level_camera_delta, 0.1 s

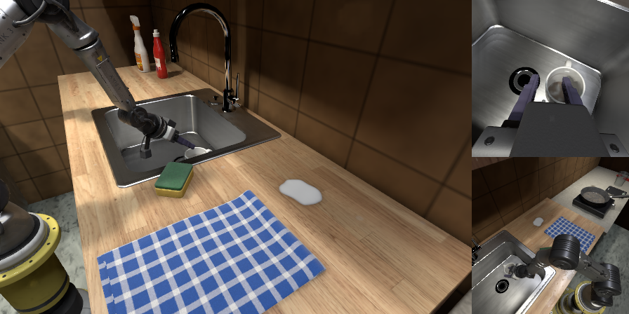R -167 453 756, 41 70 58, 82 0 -58, 40. Camera 1320, 0 56 83, 100 0 0

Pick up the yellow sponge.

R499495498500500500500
